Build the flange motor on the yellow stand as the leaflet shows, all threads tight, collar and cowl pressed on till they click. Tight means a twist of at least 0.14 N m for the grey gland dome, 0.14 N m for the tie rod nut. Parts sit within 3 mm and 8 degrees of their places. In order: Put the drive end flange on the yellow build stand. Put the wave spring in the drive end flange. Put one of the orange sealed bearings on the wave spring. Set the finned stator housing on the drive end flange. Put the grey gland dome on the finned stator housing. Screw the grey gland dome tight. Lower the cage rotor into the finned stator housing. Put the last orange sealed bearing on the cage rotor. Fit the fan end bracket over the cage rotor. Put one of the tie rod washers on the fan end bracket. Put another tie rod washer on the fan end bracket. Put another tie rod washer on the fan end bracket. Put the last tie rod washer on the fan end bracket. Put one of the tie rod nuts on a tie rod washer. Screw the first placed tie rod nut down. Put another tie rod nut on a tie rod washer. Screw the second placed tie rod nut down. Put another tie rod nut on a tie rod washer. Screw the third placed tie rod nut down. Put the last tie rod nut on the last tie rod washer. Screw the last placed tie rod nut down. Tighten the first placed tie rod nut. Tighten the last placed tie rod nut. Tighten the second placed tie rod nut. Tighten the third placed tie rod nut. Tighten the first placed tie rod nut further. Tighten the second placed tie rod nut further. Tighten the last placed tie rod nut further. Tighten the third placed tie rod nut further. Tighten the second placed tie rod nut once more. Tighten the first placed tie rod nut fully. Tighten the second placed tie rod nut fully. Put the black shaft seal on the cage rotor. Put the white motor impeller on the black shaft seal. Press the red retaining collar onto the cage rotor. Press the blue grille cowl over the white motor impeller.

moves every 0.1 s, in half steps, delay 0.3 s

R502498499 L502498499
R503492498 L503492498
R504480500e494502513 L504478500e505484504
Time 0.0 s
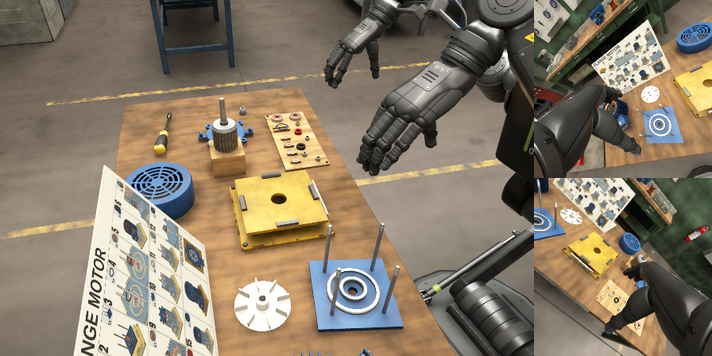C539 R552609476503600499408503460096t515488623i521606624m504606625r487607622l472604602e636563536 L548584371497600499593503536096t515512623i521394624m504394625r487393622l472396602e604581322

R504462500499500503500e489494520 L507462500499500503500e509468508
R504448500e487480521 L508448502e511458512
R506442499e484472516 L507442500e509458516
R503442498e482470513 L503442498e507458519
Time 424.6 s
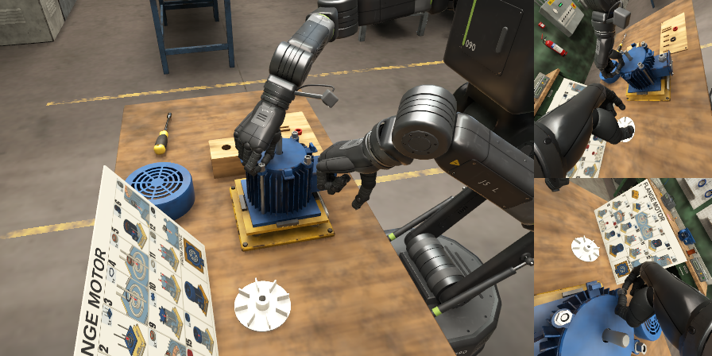C539 R494630414494600507446503416001t518535605i518560607m507543570r491540561l479540555e544579504 L532611376497600502572504431022t515479624i515428625m506456574r490460566l479461559e614601346

R502498503500504500500m500500497
Rl500501499
Rm500501498r500501499l500501499
hold
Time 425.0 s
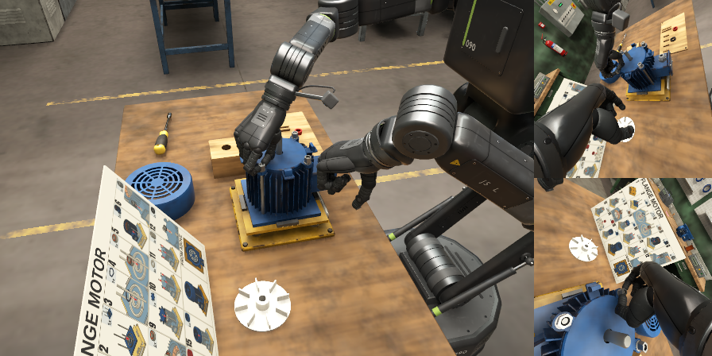C539 R494630414494600507443503418001t518536605i518559607m507543565r490541558l479540552e544579503 L532611376497600502572504431022t515479624i515428625m506456574r490460566l479461559e614601346

hold
R503498505500502500500t501506498i501492497m500501500r500502499
R503500505500506500500t501507497i501491496
R503500505500508500500i502490495
R502500503500508500500t501507497
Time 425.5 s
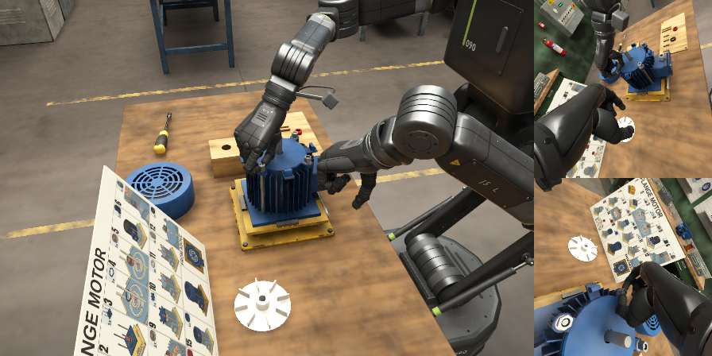C539 R494630414494600507442503419001t517536605i518560608m507545563r490542556l478541551e544579503 L532611376497600502572504431022t515479624i515428625m506456574r490460566l479461559e614601346

hold
hold
R502500503500504500500t502509496i502489494
R502500503500506500500t502510495i502488493
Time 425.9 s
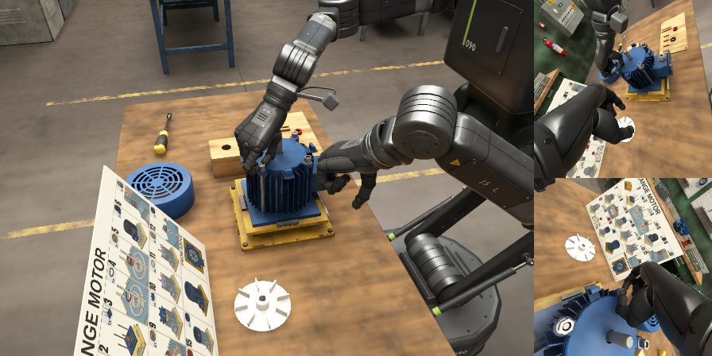C539 R494630414495600508438503422001t517536605i519559608m507545563r490543556l478541551e544578503 L532611376497600502572504431022t515479624i515428625m506456574r490460566l479461559e614601346

R504500502500506500500t502511495i502487493
R504500502500506500500
hold
hold
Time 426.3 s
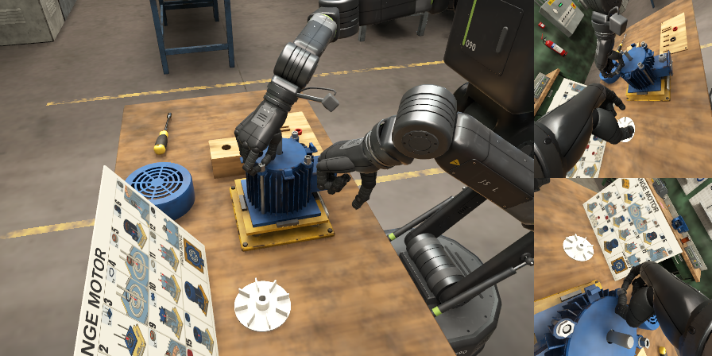C539 R494630414495600508436503424001t518536605i520559608m507545563r490543556l478541551e544578503 L532611376497600502572504431022t515479624i515428625m506456574r490460566l479461559e614601346

hold
R505500501500510500500t501513493i499485491
R505500504500522500500
R505500504502528499500t502513493
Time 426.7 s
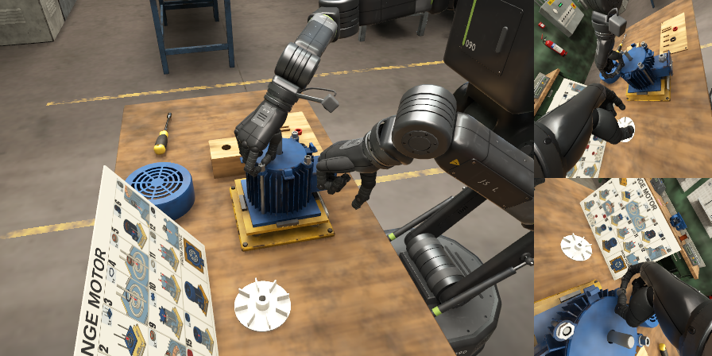C539 R494630414495600508434503425001t518536605i522559608m507545563r490543556l478541551e544578503 L532611376497600502572504431022t515479624i515428625m506456574r490460566l479461559e614601346

R503500505502528499500
R503500505500528500500
R503500505500526500500
R503500505500520500500
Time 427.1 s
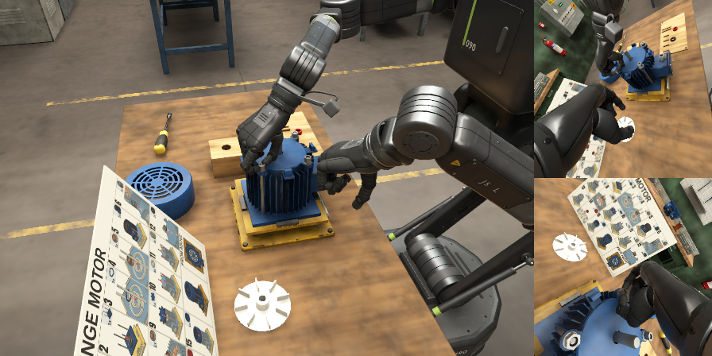C539 R494630414497600509424503435001t516536605i518559608m507545563r490543556l478541551e545578501 L532611376497600502572504431022t515479624i515428625m506456574r490460566l479461559e614601346

R503500505500514500500
R503500505501510502500
R502500503502510499500
R502498503502510499500
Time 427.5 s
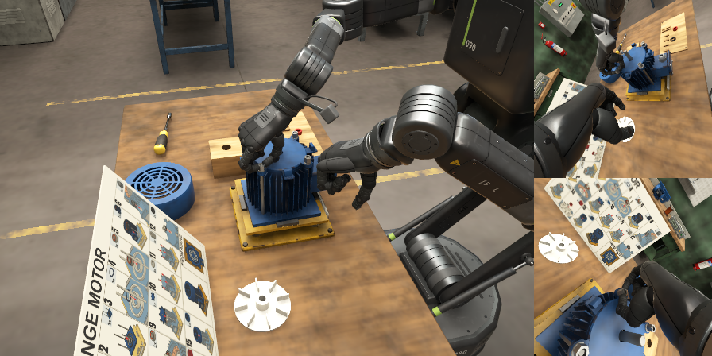C539 R495630414498600509414503449001t517536605i518559608m507545563r490543556l478541551e546578498 L532611376497600502572504431022t515479624i515428625m506456574r490460566l479461559e614601346

R503498505500510500500
R503498505500508500500
R502498503500508500500
R502498503500510500500e505492488
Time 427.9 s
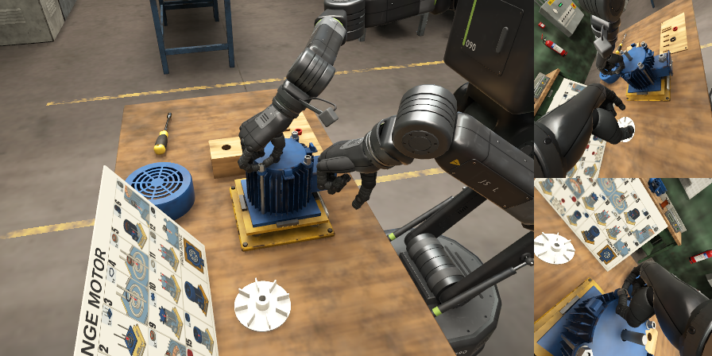C539 R495630414498600510411503454001t517536605i518559608m507545563r490543556l478541551e546577496 L532611376497600502572504431022t515479624i515428625m506456574r490460566l479461559e614601346

R502498503500510500500
R500498504500510500500
R500498504500510500500
R500498504500516500500
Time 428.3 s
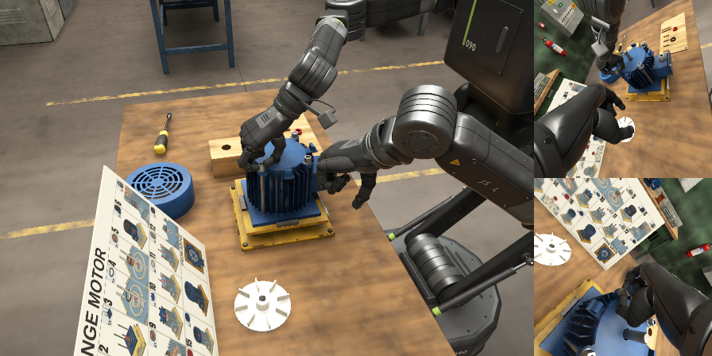C539 R495630414499600510408503460001t517536605i518559608m507545563r490543556l478541551e547576494 L532611376497600502572504431022t515479624i515428625m506456574r490460566l479461559e614601346

R500498504500522500500
R500498504500520500500
R501498502500494500500
hold
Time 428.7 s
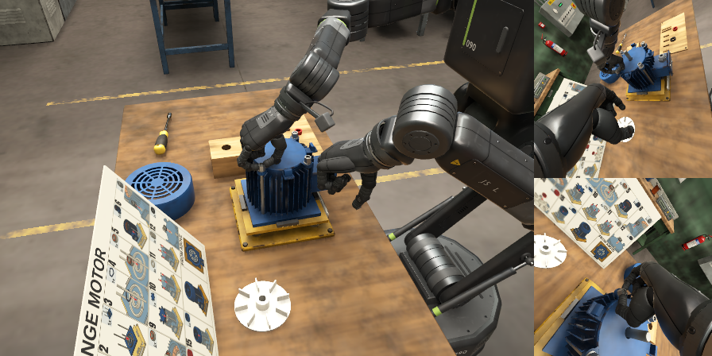C539 R495630414499600510405503468001t517536605i518559608m507545563r490543556l478541551e548576492 L532611376497600502572504431022t515479624i515428625m506456574r490460566l479461559e614601346

hold
hold
hold
hold
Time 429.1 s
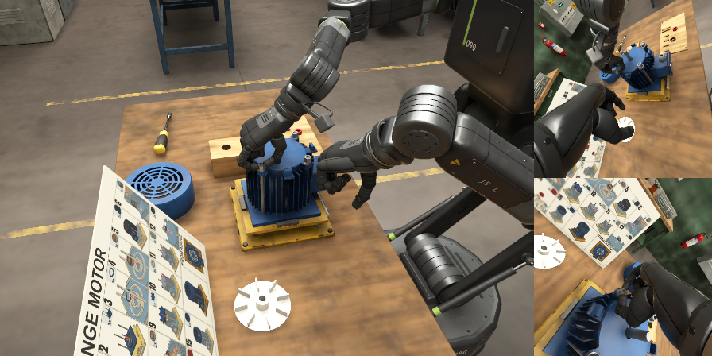C539 R495630414499600510406503467001t518536606i518559608m507545563r490543556l478541551e548576492 L532611377497600502572504431022t515479624i515428625m506456574r490460566l479461559e614601346

R501498502500502500500
R501500502499504498500
hold
hold
hold
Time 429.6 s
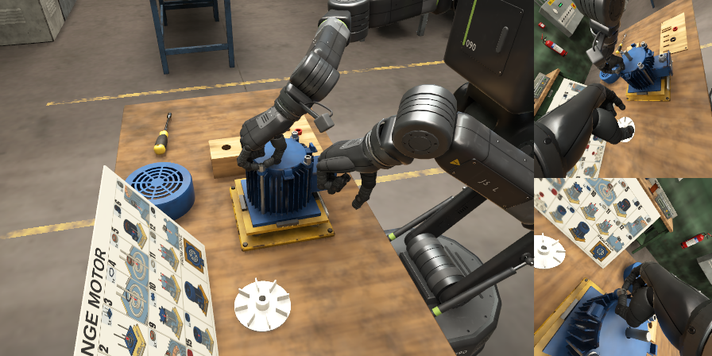C539 R494630414499600510405503468001t517536606i518559608m507545563r490543556l478541551e548576492 L532611376497600502572504431022t515479624i515428625m506456574r490460566l479461559e614601346

hold
R501498502500508500500
R502498503500516500500
R501498502500520500500
R501498502502520499500t504514492
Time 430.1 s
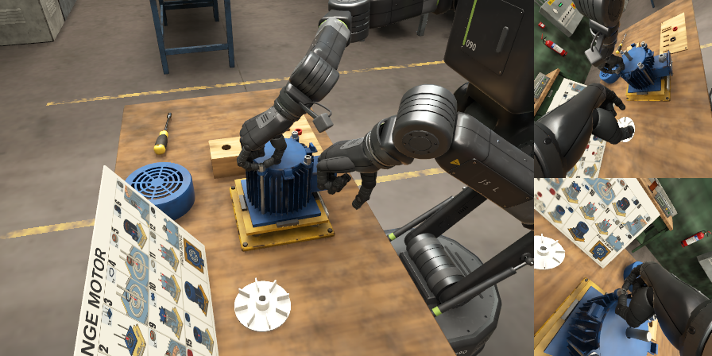C539 R495630414500600509405503469001t517535606i518559608m507545563r490543556l478541551e548577491 L532611376497600502572504431022t515479624i515428625m506456574r490460566l479461559e614601346

hold
hold
hold
hold
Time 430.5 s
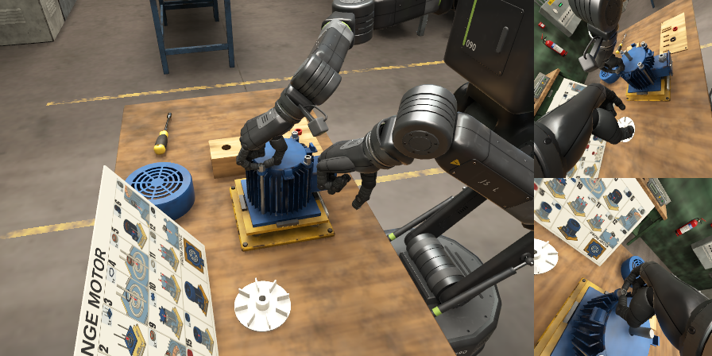C539 R495630414502599510402504482002t516535606i518559608m507545563r490543556l478541551e550576488 L532611376497600502572504431022t515479624i515428625m506456574r490460566l479461559e614601346

hold
R502498503500506500500
R502498503500510500500
R501500502500512500500
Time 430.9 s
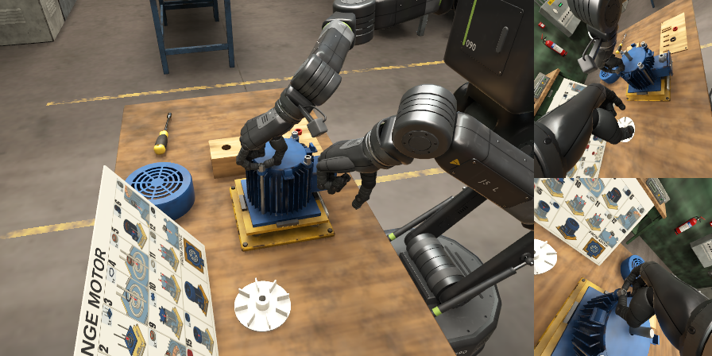C539 R495630415502599510402504482002t517535606i518558608m507545563r490543556l478541551e550576487 L532611376497600502572504431022t515479624i515428625m506456574r490460566l479461559e614601346

R502500503500510500500
hold
hold
hold
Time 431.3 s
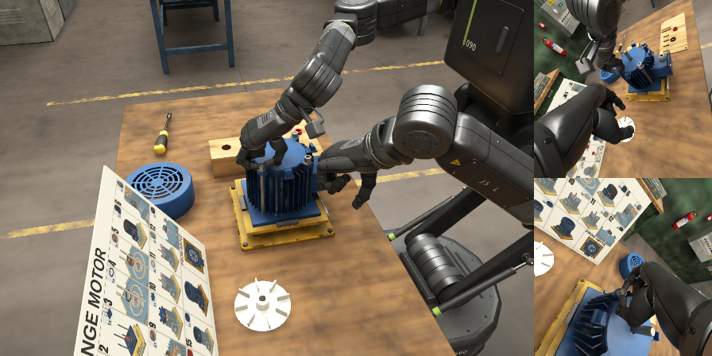C539 R495630415502599510401503488002t517535606i518558608m507545563r490543556l478541551e551576485 L532611376497600502572504431022t515479624i515428625m506456574r490460566l479461559e614601346

hold
hold
R501500502500504500500
R501500502500508500500
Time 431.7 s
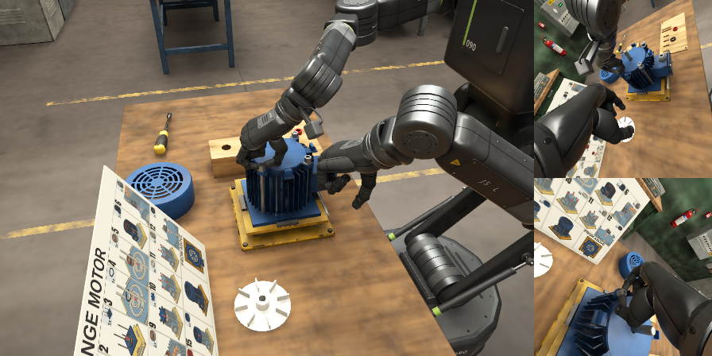C539 R495630415502599510401503489002t517535606i518558608m507545563r490543556l478541551e551576485 L532611376497600502572504431022t515479624i515428625m506456574r490460566l479461559e614601346

R502500503500510500500
R501500502500510500500
R499500503500508500500
hold
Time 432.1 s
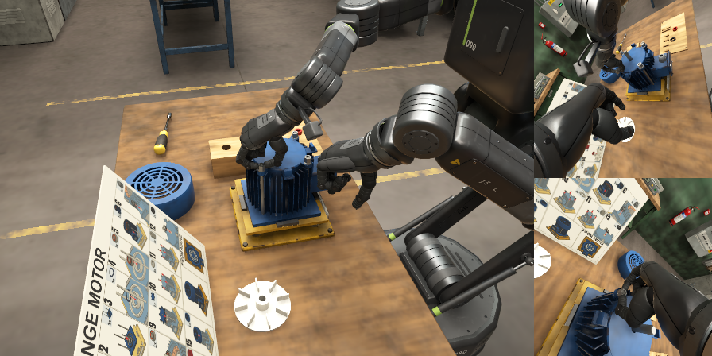C539 R495630415502599510400503492002t517535606i518558608m507545563r490543556l478541551e552576484 L532611376497600502572504431022t515479624i515428625m506456574r490460566l479461559e614601346

hold
hold
R502500503500504500500
R502500503500508500500
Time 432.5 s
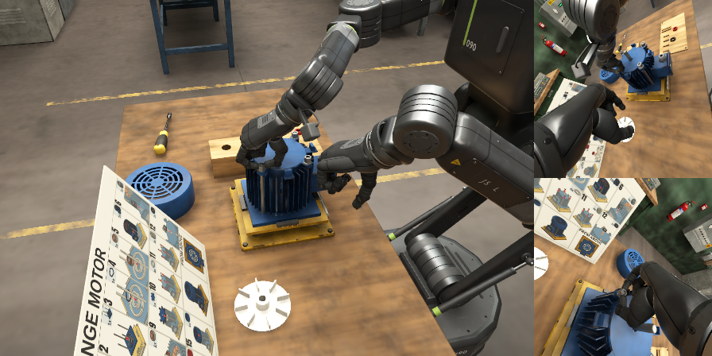C539 R495630415503600510400503496002t517534606i519558608m507545563r490543556l478541551e553576482 L532611376497600502572504431022t515479624i515428625m506456574r490460566l479461559e614601346

R501500502500510500500
R501500502500510500500
R501500502500508500500
hold
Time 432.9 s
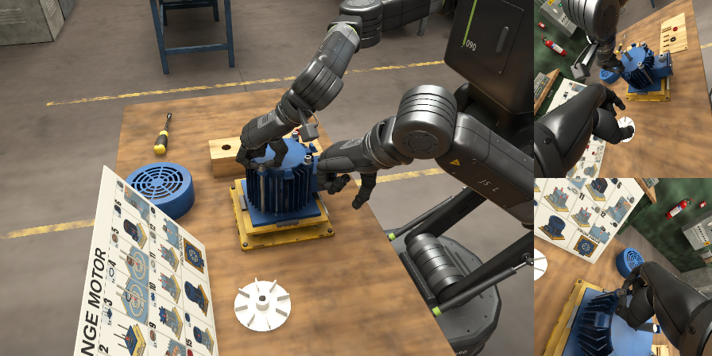C539 R495630415503600509400503499002t517534606i519558608m507545563r490543556l478541551e553576482 L532611376497600502572504431022t515479624i515428625m506456574r490460566l479461559e614601346

hold
hold
hold
R501500502500504500500
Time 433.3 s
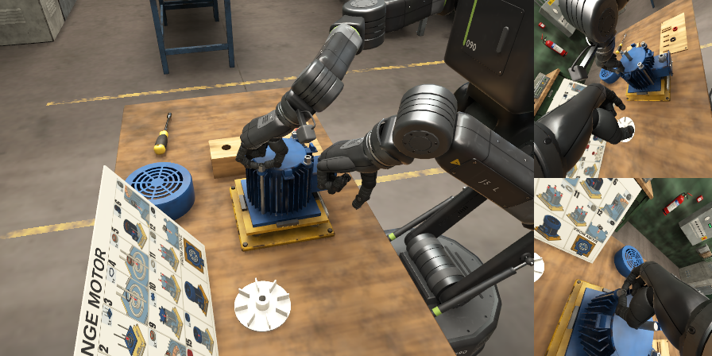C539 R495630415503600509400503503002t517534606i519558608m507545563r490543556l478541551e554576480 L532611376497600502572504431022t515479624i515428625m506456574r490460566l479461559e614601346

R501500502500508500500
R501500502500510500500
R501500502500510500500t505516492i502487492
hold
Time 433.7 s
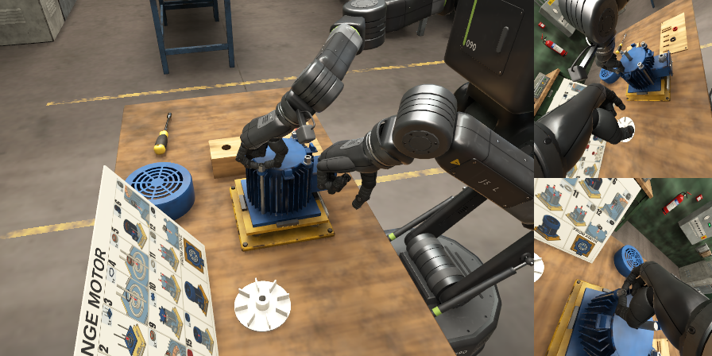C539 R495630415504600509400503506002t517534606i518558608m507545563r490543556l478541551e555576479 L532611376497600502572504431022t515479624i515428625m506456574r490460566l479461559e614601346

hold
Ri496486490
hold
Rt506516491
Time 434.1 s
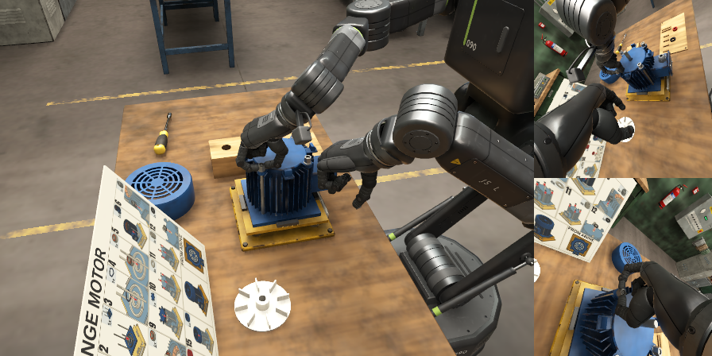C539 R495630415504600509401503510001t517534606i528556607m507545563r490543556l478541551e556576477 L532611377497600502572504431022t515479624i515428625m506456574r490460566l479461559e614601346

R502500503500502500500t508516491i502487492
R502500503500508500500
R502500503500514500500
R501500502500512500500
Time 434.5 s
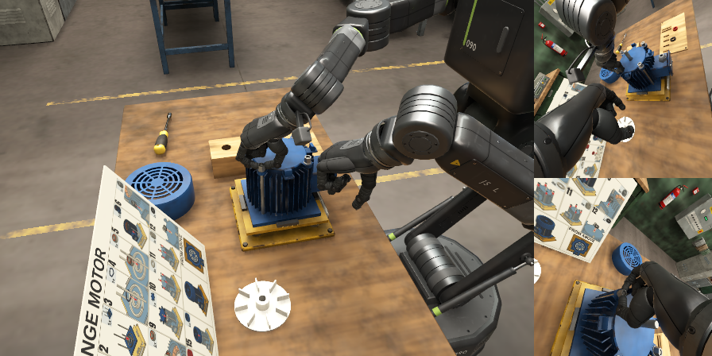C539 R495630415504600509401503510002t516534606i518558608m507545563r490543556l478541551e556576477 L532611376497600502572504431022t515479624i515428625m506456574r490460566l479461559e614601346

hold
hold
R501500502498502501500t504513494i502491495
R501500502498504501500t501504498i500497498
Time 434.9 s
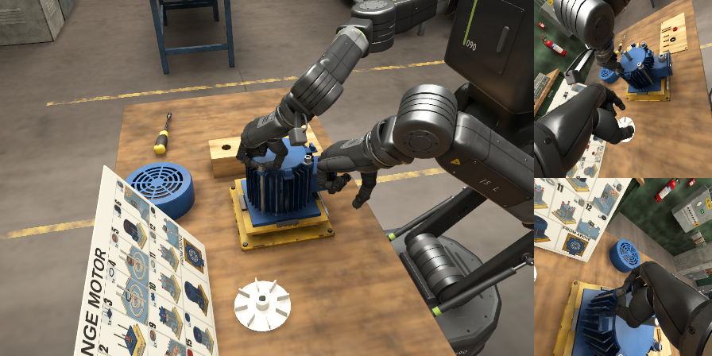C539 R495630415505599509401503517002t518534606i518558608m507545563r490543556l478541551e558576474 L532611376497600502572504431022t515479624i515428625m506456574r490460566l479461559e614601346

R501500502500500500500t500499500i500501500
R502500503500494500500t500498500
R502498503t501497500i500502500
R503494501500496500500t501497501i500502500
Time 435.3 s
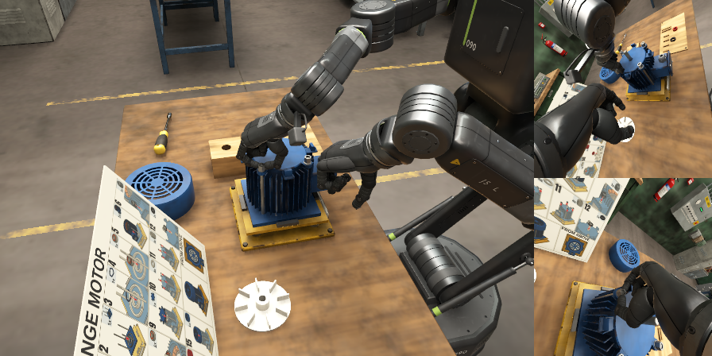C539 R495630415504600508402503517003t517534606i518558608m507545563r490543556l478541551e558576474 L532611376497600502572504431022t515479624i515428625m506456574r490460566l479461559e614601346

R503488501500496500500t500495501i499506500m500499502r500499501l500499501
R504484502t499497500i499505500m500499505r500500503l500499504
Rt499499500m500498507r500499505l500499503
Rm500499507r500497505l501499506
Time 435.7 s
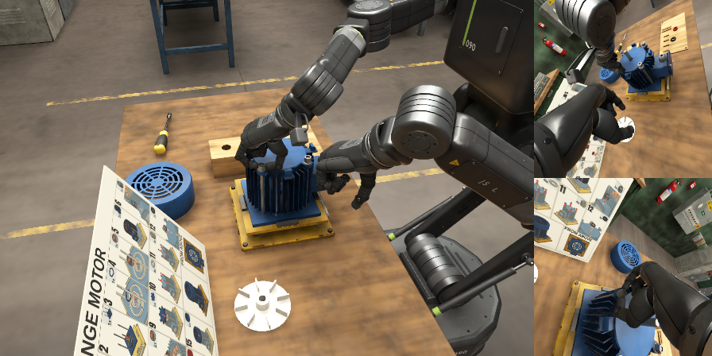C539 R495630415504600509401503514007t518531606i518561608m507545563r490543556l478541551e557576476 L532611376497600502572504431022t515479624i515428625m506456574r490460566l479461559e614601346

Rm500500506r500498505
Rr500500503l500499504
Rr500500502l500500502
Rr500500502
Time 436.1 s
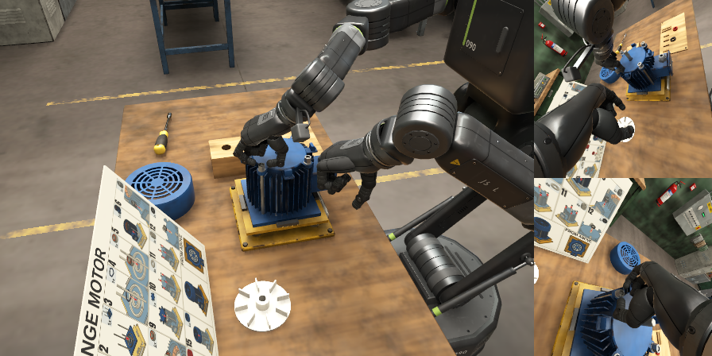C539 R495628415504600509401503513010t517529607i517565608m507543571r490541561l479540556e556575477 L532611376497600502572504431022t515479624i515428625m506456574r490460566l479461559e614601346

hold
R505498504r500500502
hold
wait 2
R501498502500492500500e497492506
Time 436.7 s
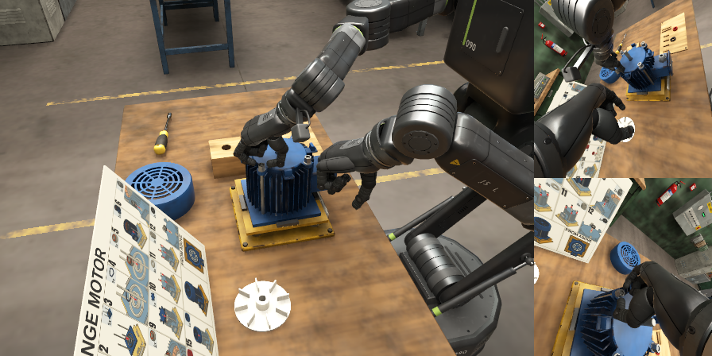C539 R495628415504600509401503513011t517529607i517565608m507544574r490541565l479539559e556575477 L532611376497600502572504431022t515479624i515428625m506456574r490460566l479461559e614601346

R501498502500482500500
R500496504500474500500
R500496504499472498500
R499496503499472498500
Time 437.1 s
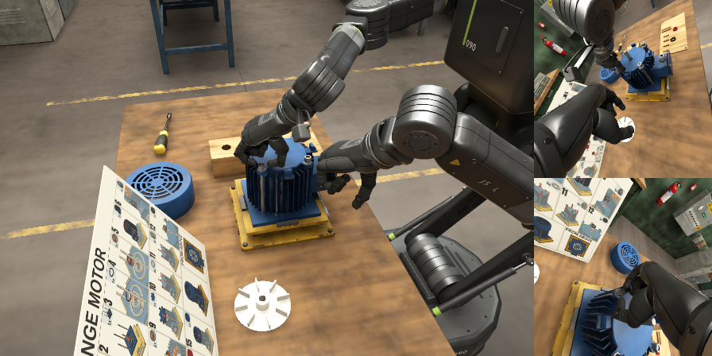C539 R495629415504600509401503511011t517529607i517565608m507544574r490541566l479539559e555575478 L532611376497600502572504431022t515479624i515428625m506456574r490460566l479461559e614601346

R501496502500474500500
R503498501500474500500
R501498502498474501500
R502498503498472501500
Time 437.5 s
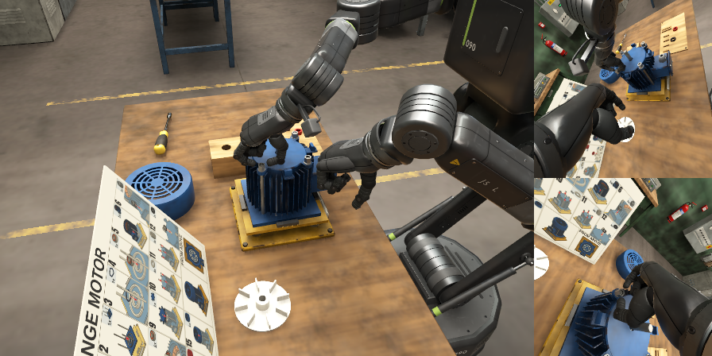C539 R495628415503600509400503493011t517529607i517565608m507544574r490541566l479539559e551575484 L532611377497600502572504431022t515479624i515428625m506456574r490460566l479461559e614601346

R502496503500472500500
R501498502499474498500
R501498502499474498500
R503498501500474500500
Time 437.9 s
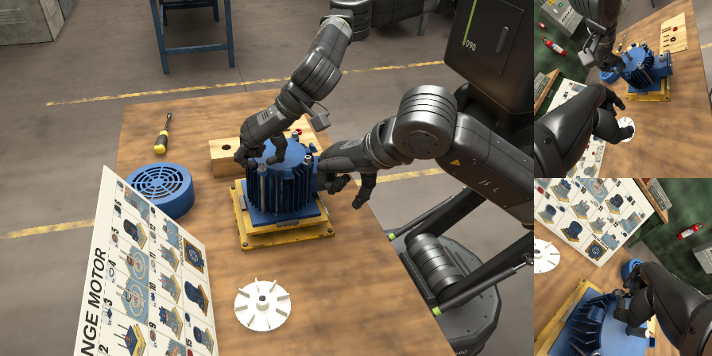C539 R495628415500600510404503471011t517529607i517565608m507544574r490541566l479539559e548575492 L532611376497600502572504431022t515479624i515428625m506456574r490460566l479461559e614601346

R504496502500472500500
R502496503498472501500
R500496504498474501500
R501498502500474500500e495496512
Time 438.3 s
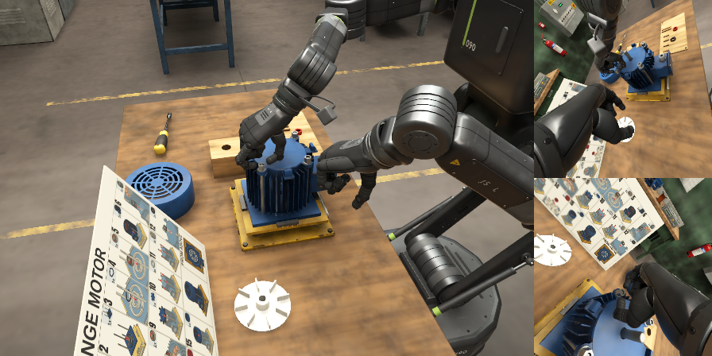C539 R495628414499600510410504456011t517529607i517565608m507544574r490541566l479539559e546576495 L532611376497600502572504431022t515479624i515428625m506456574r490460566l479461559e614601346

R501498502500474500500
R502496503500474500500
R502498503499474498500
R501498502500472500500
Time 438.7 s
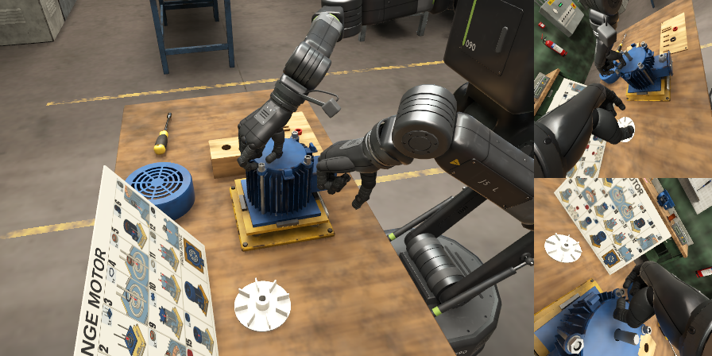C539 R495628414497600509421503439011t517529607i517565608m507544574r490541566l479539559e545576499 L532611376497600502572504431022t515479624i515428625m506456574r490460566l479461559e614601346

R499498503498472501500
R501496502498474501500
R502498503500474500500
R501498502500472500500
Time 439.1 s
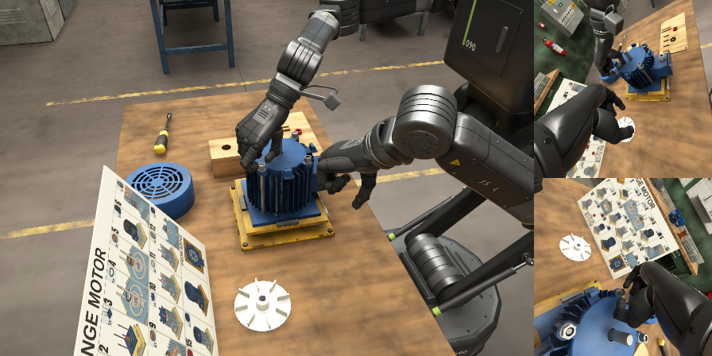C539 R495628414495600509434504425011t517529607i517565608m507544574r490541566l479539559e544577502 L532611376497600502572504431022t515479624i515428625m506456574r490460566l479461559e614601346

R501498502499474498500
R501496502499474498500
R502498503500474500500
R502498503500474500500
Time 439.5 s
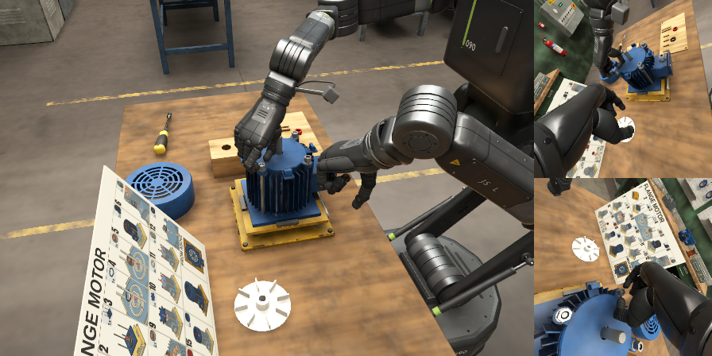C539 R495628414494599508449503414011t517529607i517565608m507544574r490541566l479539559e544578504 L532611376497600502572504431022t515479624i515428625m506456574r490460566l479461559e614601346

R502498503500478500500
R501498502498486501500
hold
R502498503500500500500
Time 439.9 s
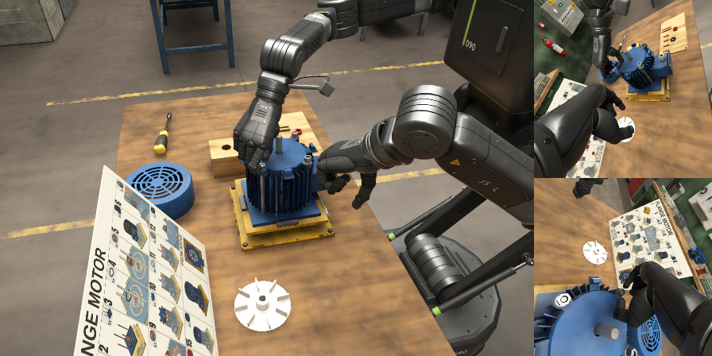C539 R495628414493600506466504406011t517529607i517565608m507544574r490541566l479539559e544580504 L532611376497600502572504431022t515479624i515428625m506456574r490460566l479461559e614601346

R502496503
hold
R501498502
R504506502500502500500
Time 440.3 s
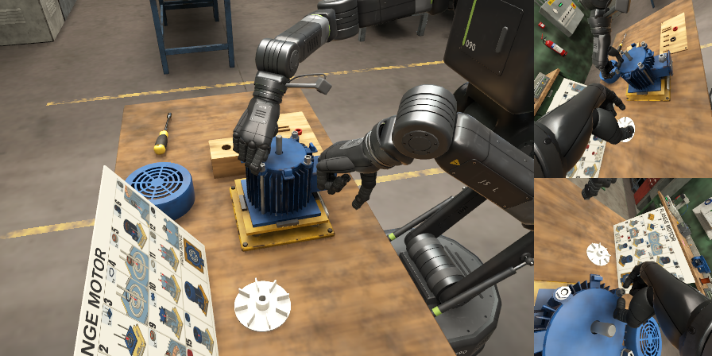C539 R495628414492600506472503404011t517529607i517565608m507544574r490541566l479539559e544580504 L532611376497600502572504431022t515479624i515428625m506456574r490460566l479461559e614601346

R504512502500504500500
R502510503500506500500
R501502502500508500500
R501498502498506501500
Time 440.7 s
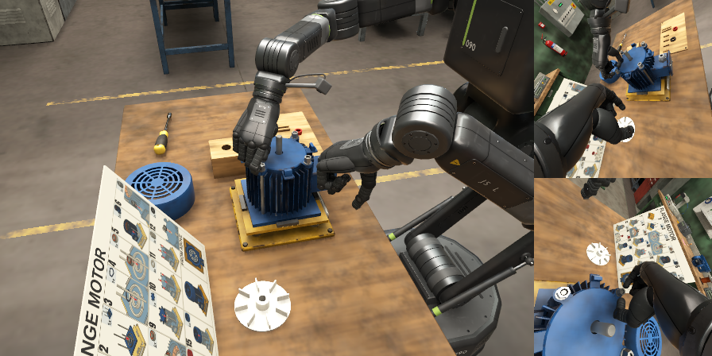C539 R495629414493600506471503404011t517529607i517565608m507544574r490541566l479539559e544581504 L532611376497600502572504431022t515479624i515428625m506456574r490460566l479461559e614601346

hold
hold
hold
hold
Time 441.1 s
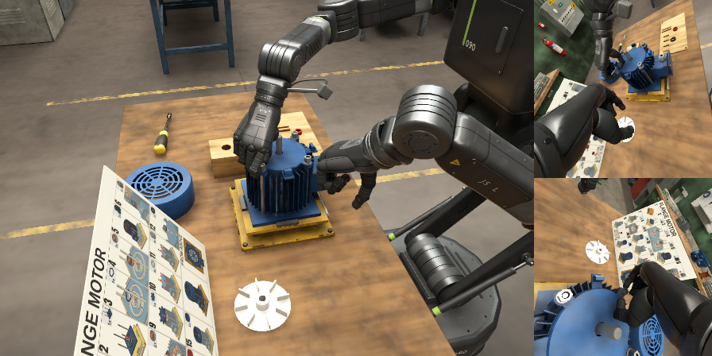C539 R494630414493600506467503406011t517529607i517565608m507544574r490541566l479539559e544581504 L532611376497600502572504431022t515479624i515428625m506456574r490460566l479461559e614601346

R501496502
R501494502
hold
hold
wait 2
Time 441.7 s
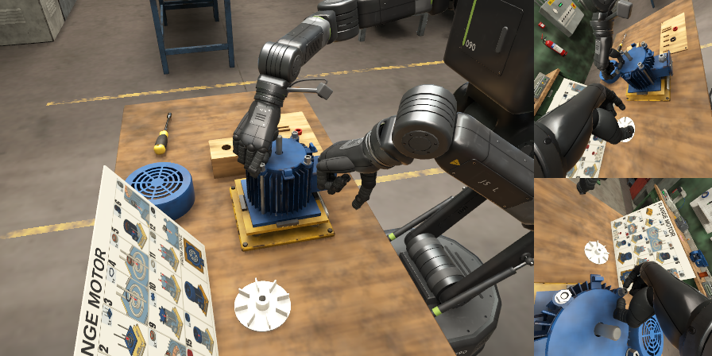C539 R494630414493600506467503406011t517529607i517565608m507544574r490541566l479539559e544581504 L532611376497600502572504431022t515479624i515428625m506456574r490460566l479461559e614601346

hold
hold
R501496502
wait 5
R504498502
hold
R504500502
hold
hold
hold
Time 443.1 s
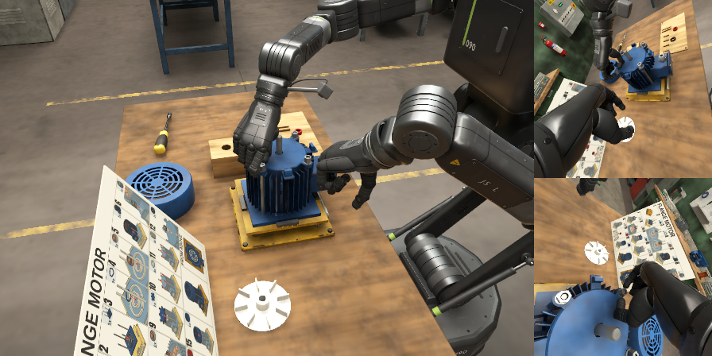C539 R494630413492600506467503406011t517529607i517565608m507544574r490541566l479539559e544581504 L532611376497600502572504431022t515479624i515428625m506456574r490460566l479461559e614601346

hold
R502496503500502500500t500505500i500495500
hold
R502496503500502500500t500502500i500499500
Rt500501499i500499499m499500499r500500499l500500499
Rt501503498i501497498m500500497r500500497l500500497
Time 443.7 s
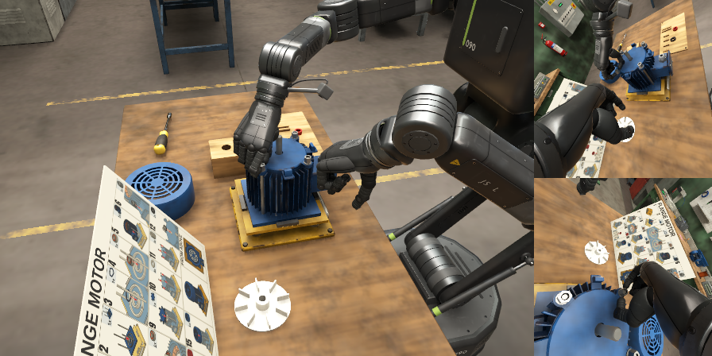C539 R495630414493600506466503406007t517531607i518563608m507544574r490541566l479539559e544581504 L532611376497600502572504431022t515479624i515428625m506456574r490460566l479461559e614601346

Ri501496498l501500497
Rt501503498i501496498m500500497r500500497
Rt500502499m500500497r500500497l501501498
R502496503500502500500t500503499i501495498m500500497l500500498
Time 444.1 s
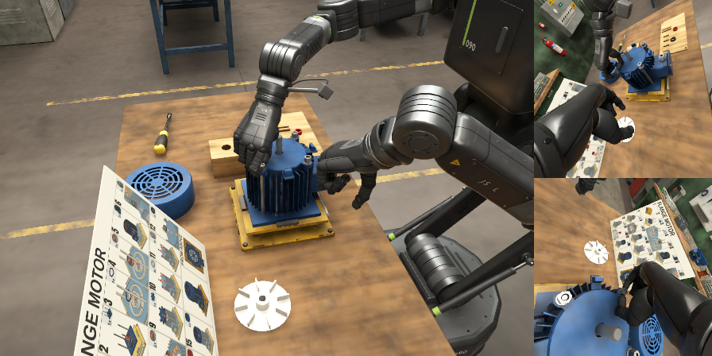C539 R495630414493600506466503406003t518534605i518561607m506544572r490541564l479539558e544581504 L532611376497600502572504431022t515479624i515428625m506456574r490460566l479461559e614601346

R502496503500504500500t500503499i501494498m500500497r500500497l500500498e500490500
R502498503500506500500t500503499m500500497r500500497l500500498
R503498505500506500500t500504498i501493497m500500497l500501498
R503498505500506500500t500505498m500500497r500501497l500501498
Rl500501498
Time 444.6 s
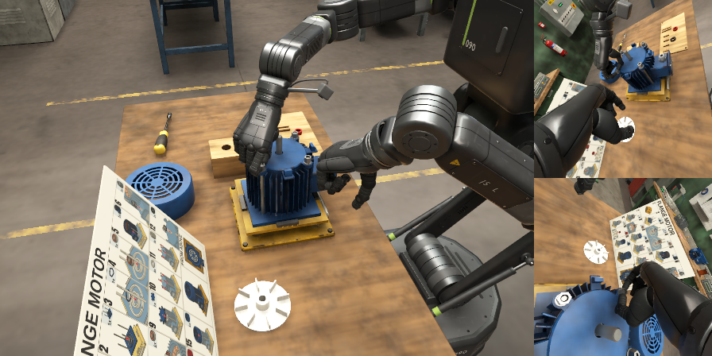C539 R494630413493600506465503407001t518536605i519560607m507544568r490541561l479540555e544580504 L532611376497600502572504431022t515479624i515428625m506456574r490460566l479461559e614601346

R503498505500502500500m500501498
Rr499501499l500501499
hold
Rt501506497i501492496r499501499
